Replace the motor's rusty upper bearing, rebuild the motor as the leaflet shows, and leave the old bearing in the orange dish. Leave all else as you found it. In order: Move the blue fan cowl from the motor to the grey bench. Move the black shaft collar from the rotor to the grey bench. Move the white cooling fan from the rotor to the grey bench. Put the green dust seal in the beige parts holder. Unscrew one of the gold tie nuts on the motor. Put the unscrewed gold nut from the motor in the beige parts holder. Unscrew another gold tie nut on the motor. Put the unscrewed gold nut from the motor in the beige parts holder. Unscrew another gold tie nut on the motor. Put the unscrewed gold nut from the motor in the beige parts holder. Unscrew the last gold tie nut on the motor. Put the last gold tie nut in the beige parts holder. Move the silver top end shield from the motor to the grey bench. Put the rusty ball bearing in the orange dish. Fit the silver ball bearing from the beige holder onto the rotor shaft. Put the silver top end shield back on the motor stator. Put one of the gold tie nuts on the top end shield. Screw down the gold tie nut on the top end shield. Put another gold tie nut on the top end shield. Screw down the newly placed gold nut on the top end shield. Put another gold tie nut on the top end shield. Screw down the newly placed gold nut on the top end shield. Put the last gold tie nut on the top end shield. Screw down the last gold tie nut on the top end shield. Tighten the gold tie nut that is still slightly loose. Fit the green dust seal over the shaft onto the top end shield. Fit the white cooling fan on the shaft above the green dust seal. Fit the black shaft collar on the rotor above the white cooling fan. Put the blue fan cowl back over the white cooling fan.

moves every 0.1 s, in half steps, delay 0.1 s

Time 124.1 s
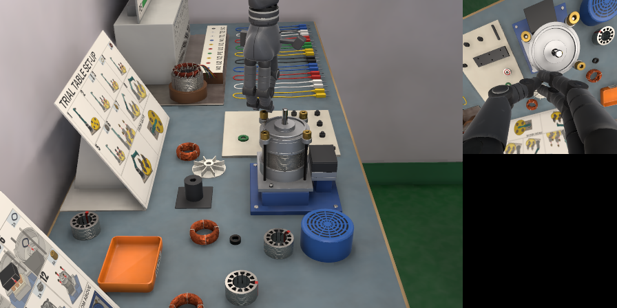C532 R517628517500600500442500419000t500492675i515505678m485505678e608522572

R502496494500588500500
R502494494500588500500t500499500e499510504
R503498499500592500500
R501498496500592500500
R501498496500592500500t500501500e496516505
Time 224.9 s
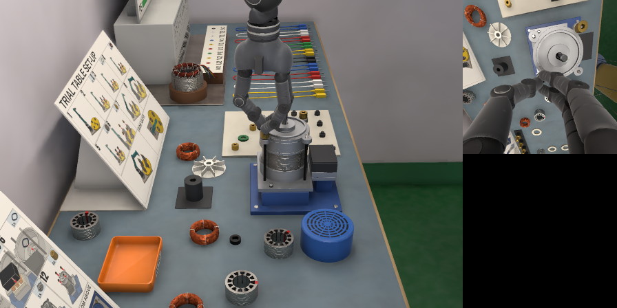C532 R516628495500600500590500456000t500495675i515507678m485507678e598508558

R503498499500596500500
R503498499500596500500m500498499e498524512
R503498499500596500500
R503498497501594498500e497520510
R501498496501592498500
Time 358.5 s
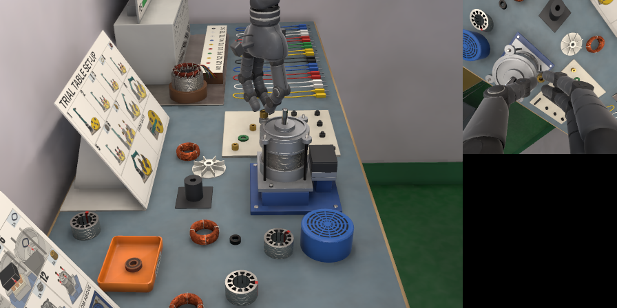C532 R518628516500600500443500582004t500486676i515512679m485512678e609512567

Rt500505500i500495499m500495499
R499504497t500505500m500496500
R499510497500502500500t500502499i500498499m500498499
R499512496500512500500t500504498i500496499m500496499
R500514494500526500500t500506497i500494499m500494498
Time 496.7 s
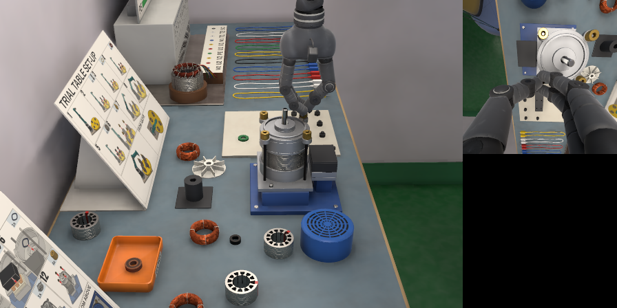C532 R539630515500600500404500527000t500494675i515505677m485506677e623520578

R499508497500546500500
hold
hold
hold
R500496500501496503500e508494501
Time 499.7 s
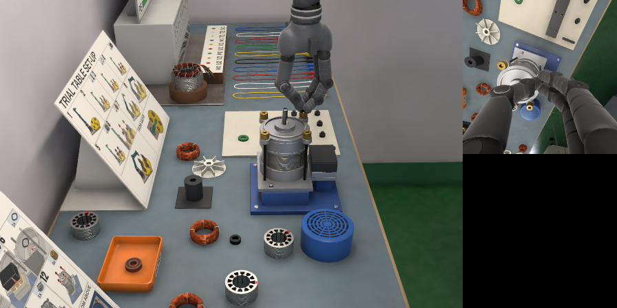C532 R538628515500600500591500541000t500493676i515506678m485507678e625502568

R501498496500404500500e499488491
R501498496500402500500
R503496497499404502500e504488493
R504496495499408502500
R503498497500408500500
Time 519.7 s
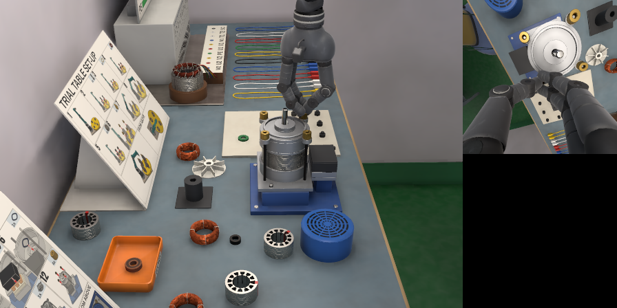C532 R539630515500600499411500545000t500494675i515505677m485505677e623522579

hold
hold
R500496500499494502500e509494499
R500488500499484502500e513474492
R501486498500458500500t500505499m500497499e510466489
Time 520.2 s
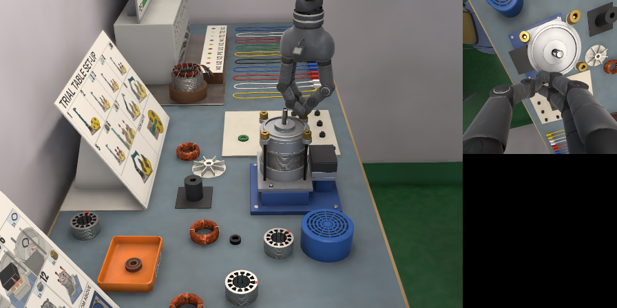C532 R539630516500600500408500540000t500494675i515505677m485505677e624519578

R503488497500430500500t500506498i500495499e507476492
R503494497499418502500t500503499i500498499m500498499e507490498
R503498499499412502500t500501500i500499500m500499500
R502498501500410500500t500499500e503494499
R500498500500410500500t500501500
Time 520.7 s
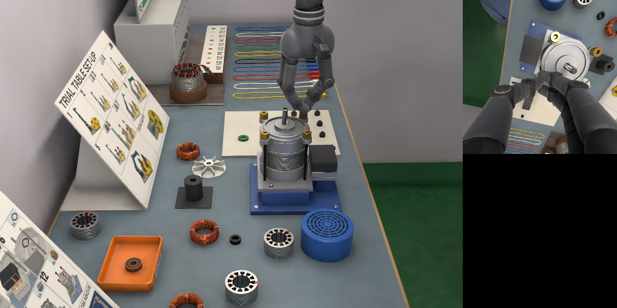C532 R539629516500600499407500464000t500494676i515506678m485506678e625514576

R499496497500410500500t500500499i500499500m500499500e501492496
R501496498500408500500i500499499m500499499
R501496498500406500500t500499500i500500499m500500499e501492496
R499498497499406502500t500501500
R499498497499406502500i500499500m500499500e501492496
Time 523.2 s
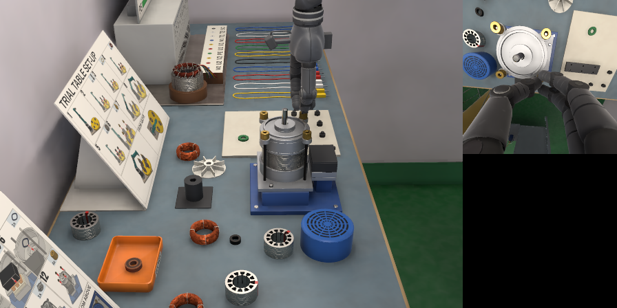C532 R539628515500600500482500598000t500493676i515506678m485507678e625499566

R503502499499428502500
R501508496499466502500t500499500i500499500m500499500e498518512
R501512496500498500500i500500499m500500499e493538523
R499510497500518500500m500500499e495548530
R501510498500542500500t500502500i500498499m500498499e496546526
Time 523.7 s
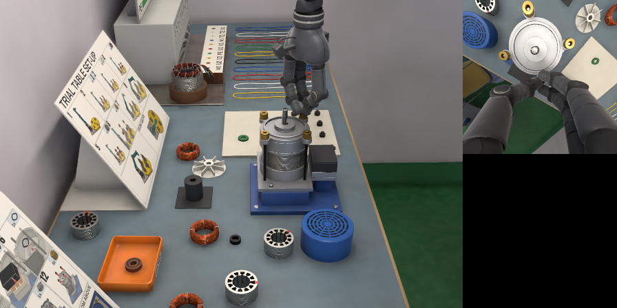C532 R539630515500600500456500590000t500493676i515506678m485507678e624503569

R500508500502572501500t500506498i500494498m500494498
R498508499503590499500t500506498
R498508499501596498500t500505498i500496498m500496498
R498508499502598501500t500504499i500497499m500497499e497518510
R500508500502596501500t500504499e496514507
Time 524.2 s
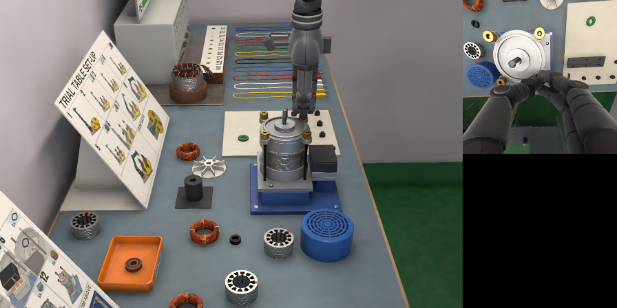C532 R538630515500600500534500594000t500494675i515505678m485505677e624508572

R502508501503596499500m500496499e495518509
R501508503503596499500t500503499m500497499e496522511
R502508501503596499500e496522511
R504508501501596498500e499520510
R504508501501596498500e499518510
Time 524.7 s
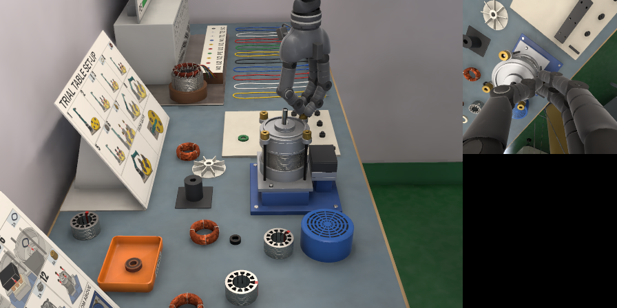C532 R538630515500600500595500531000t500494675i515505678m485506678e623512574

R504508501503596499500e499506504
R504508499503594499500e497502501
R504508499501592498500e498512506
R504508499501596498500e499518510
R507508498501596498500e499520510
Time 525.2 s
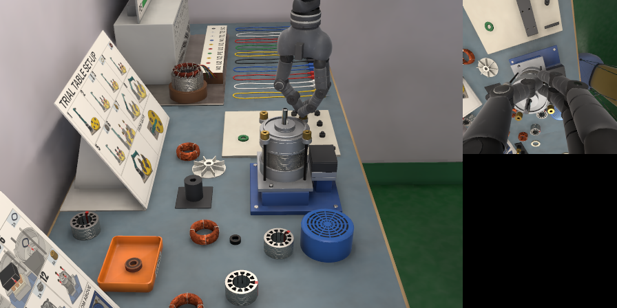C532 R538630516500600500584500446000t500494675i515505678m485506678e624513575

R507508498501596498500e499520510
R506508496501596498500e499522510
R506508496501596498500e499522510
R506508496501596498500e501518511
R506508496500596500500e501520511
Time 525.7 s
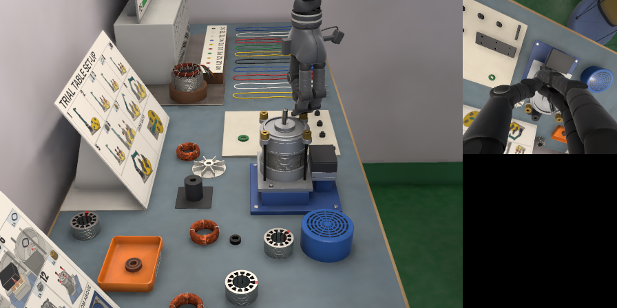C532 R538630516500600500509500400000t500494675i515504677m485506678e624516576

R504508495500596500500e501522511
R504508495498598499500e501522511
R504508493498596499500e501522511
R502508492500596500500e499522510
R502508494500596500500e499522508
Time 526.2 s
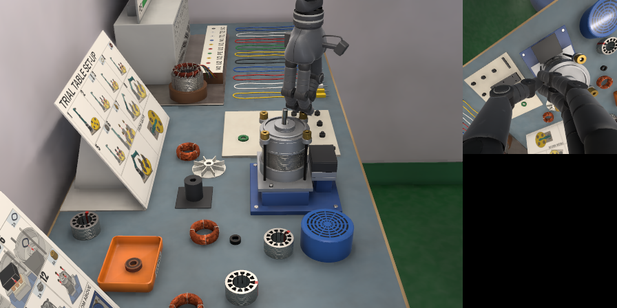C532 R539630516500600500428500431000t500494675i515504677m485506678e624519578

R500508494500598500500e499520508
R500508494498596499500e501522511
R502510494498596499500e501520511
R502510494500596500500t500507498i500495498m500495498e499518508
R500508494502596501500e499520508
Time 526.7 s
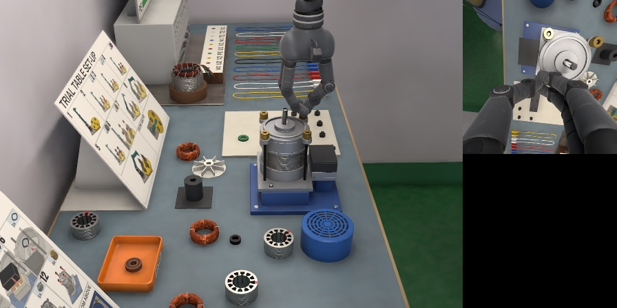C532 R539630516500600500401500515000t500495675i515504677m485506678e623521579

R499508496502572501500e498516506
R499510496499534502500t500506498
hold
hold
R499498496e501494496
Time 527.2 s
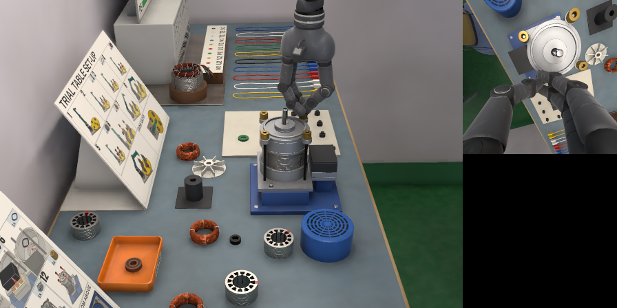C532 R539630516500600500411500545000t500495675i515504678m485506678e623523579

R499486496500496500500e507476492
R497480497500472500500e510466489
R495476496500446500500e507470490
R495480496500424500500t500499501i500501500m500500499e502482492
R492486498500412500500m500500499e500486494
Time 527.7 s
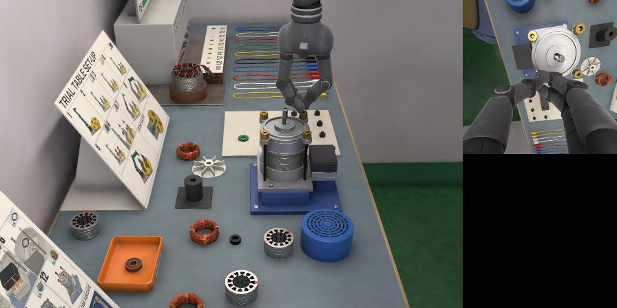C532 R538626515500600500400500509000t500495676i515505678m485506678e624515576

R490488499499408502500t500499500m500499500e500488494
R490488499500406500500i500499500e498488493
R490488497500406500500t500500499i500498499e496490492
R491490495500406500500t500499501i500500499m500499500e496488492
R490490497500408500500e496488492
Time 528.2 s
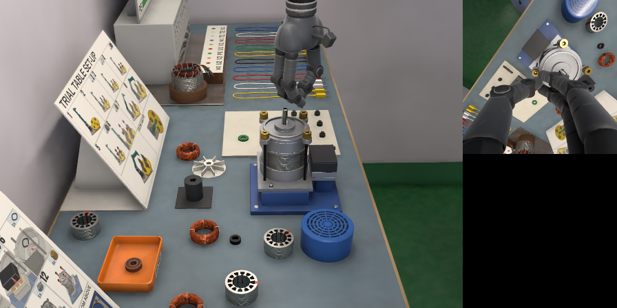C532 R535624515500600500431500427000t500493676i515505678m485506678e623510573

R488490498500408500500t500500501e496488492
R488492498500406500500e494488492
R489494496500406500500t500499500m500500499e493488489
R489496496500408500500i500499500e492490491
R488496498499410502500e492504499
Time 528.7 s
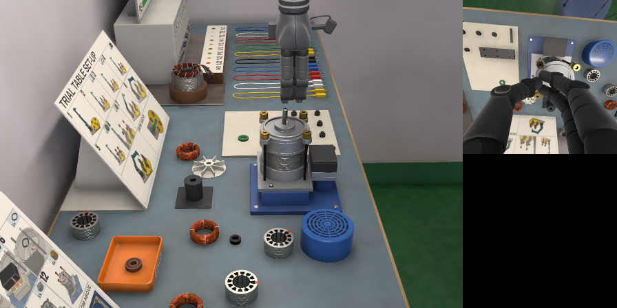C532 R531623516501600500514499401000t500493676i515507678m485507678e621506569

R488498498499412502500t500501500m500499500
R490500499500412500500i500499500
R489500496500408500500e489492488
R487500496499408502500t500499500e492488487
R489500496499408502500e492488487
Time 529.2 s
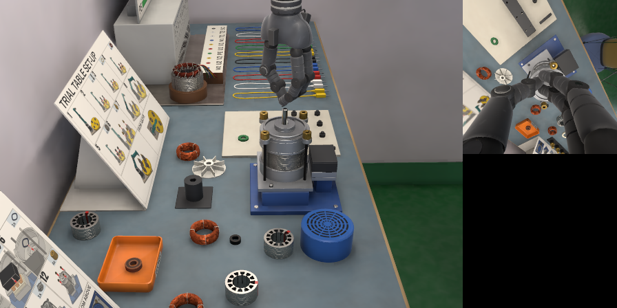C532 R528623516501600500585499447000t500494676i515506678m485507678e618504567

R490502499500406500500e491490489
R490504499500406500500e489492488
R488504498499406502500e491490489
R489502496499406502500e491488489
R490502497500408500500e489490488
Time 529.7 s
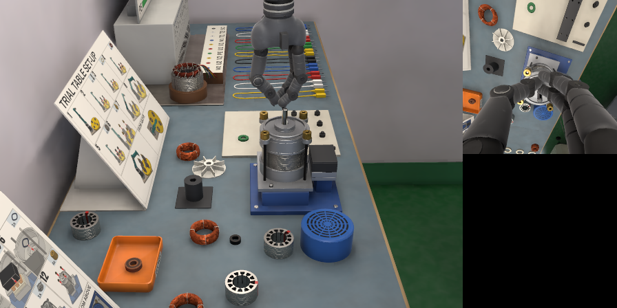C532 R524625516501600500594500534000t500493676i515506678m485506678e615499562

R489504496500406500500e490488486
R488504498499408502500e490488486
R489504496499406502500e490488486
R490504497500406500500e490488484
R490504499500406500500e488488484
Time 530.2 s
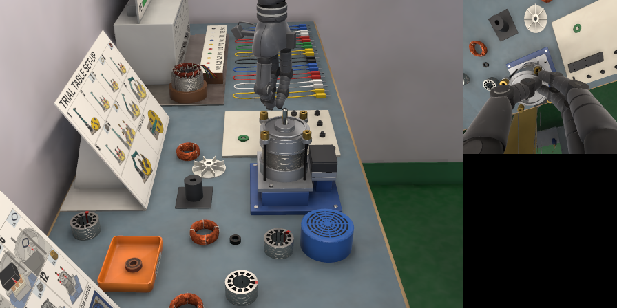C532 R521627516500600500531500595000t500493676i515506678m485506678e612495557

R488502498499406502500e489486482
R489502496499408502500e490500493
R490504497500418500500e489534520
R492502498500436500500e492554539
R496500501500458500500e494546532
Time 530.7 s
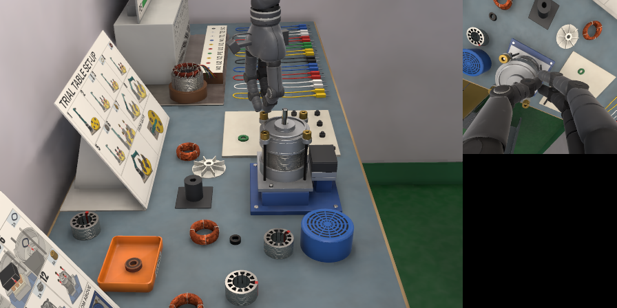C532 R517628516500600500454500589000t500493676i515506678m485506678e609498558

R499500497500476500500
R502498494500488500500
hold
hold
hold
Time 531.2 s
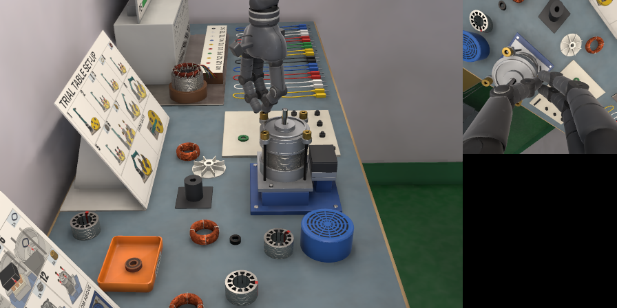C532 R517628516500600500443500582000t500493676i515506678m485506678e609500560

hold
R501498498
hold
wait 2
R503508499
R504516499500502500500
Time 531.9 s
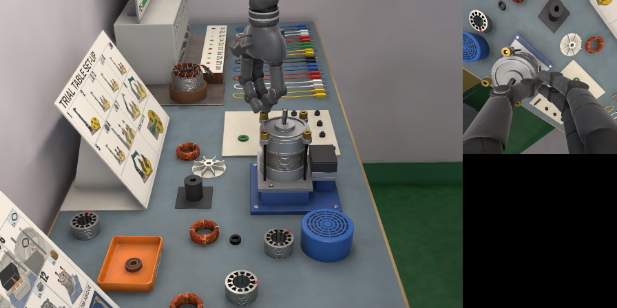C532 R517629516500600500444500583000t500493676i515506678m485506678e609501560

R503514499500512500500
R501512498500528500500t500501500i500499499m500498499
R499512497500556500500t500503499i500497498m500497498e492552531
R498512499502584501500t500504499i500496498m500496498e491560535
R497510501502596501500t500504499i500495498m500495498e493542521
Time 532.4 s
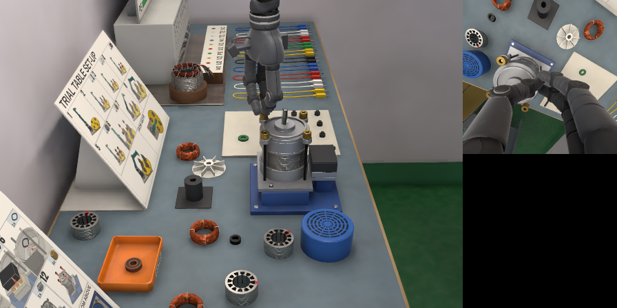C532 R517630516500600499482500598000t500494675i515506677m485506678e608508565

R498510499503598499500t500506498i500495498m500495498e493532515
R500512500503596499500m500495498e494530513
R499510502502590501500t500507498i500494498e496514505
R499510502502588501500e495510503
R501510503503592499500t500505498i500495498e494516506
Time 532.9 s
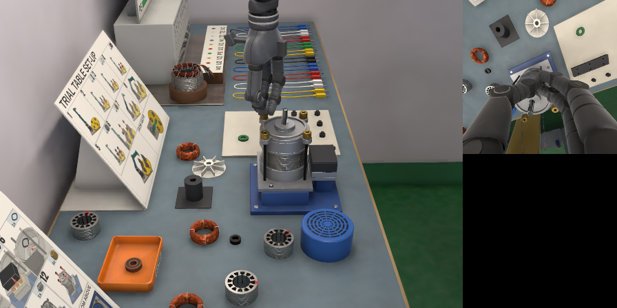C532 R517630516499600499564501576000t500495675i515505677m485506678e608512567

R501510503503596499500t500503500i500497499m500497499e493524510
R501512503501598498500t500503499e494528513
R503510503501598498500e498528514
R504510501503596499500t500502500e494528511
R504510499503596499500e491526508
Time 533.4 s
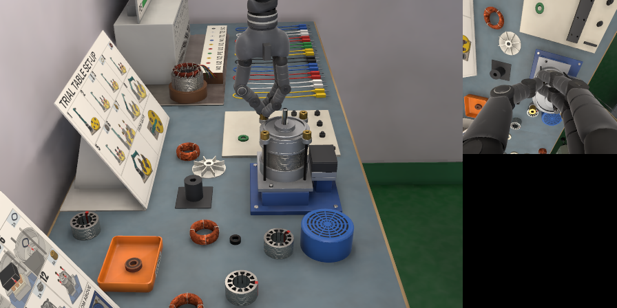C532 R516630517499600500600501495000t500495675i515506678m485506678e608517569

R504510499501592498500e495524509
R504510501501594498500e496526511
R504510501501594498500e495524509
R506510500501592498500t500501500i500497499m500497499
R507510498501594498500
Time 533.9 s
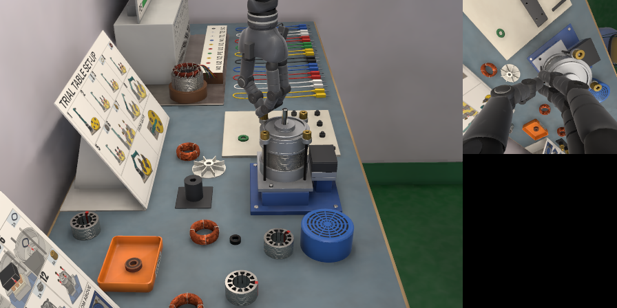C532 R516630517499600500559500419000t500495675i515506678m485506678e608521572

R507510498501594498500e495526509
R505510497501596498500e496522507
R505510497501594498500e497524510
R503510497500590500500t500501500e497524510
R504510495500592500500e501510504
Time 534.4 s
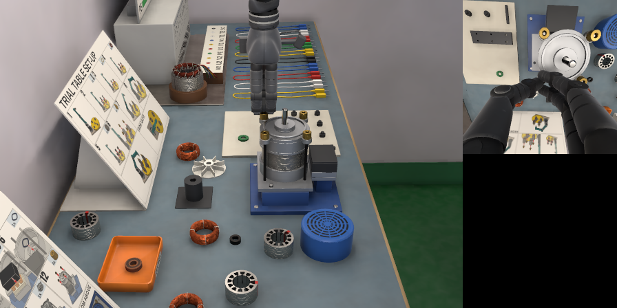C532 R517630518500600500475500403000t500496674i515505677m485506678e608525573

R502510494500592500500e499506502
R502510494500592500500t500502500m500496498e498516506
R502510494498592499500i500498499e501504503
R500510494498592499500e501490496
R497510495500590500500i500498499e498502499
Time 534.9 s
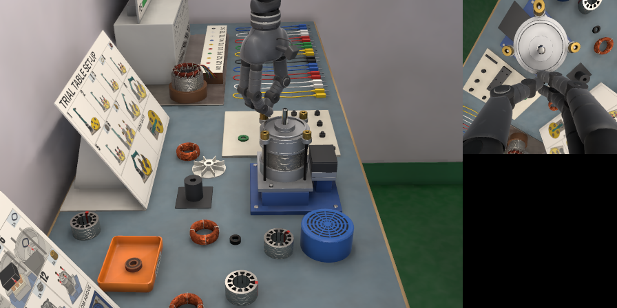C532 R518630517500600500410500457000t500496674i515504677m485506678e608523572

R497510495502592501500t500503499m500495498e498518508
R497510495499594502500t500503499e499524510
R499510496499594502500i500497499e501524511
R499510497502592501500t500506499i500496499m500495498e501524511
R499510497502564501500i500496499e499520508
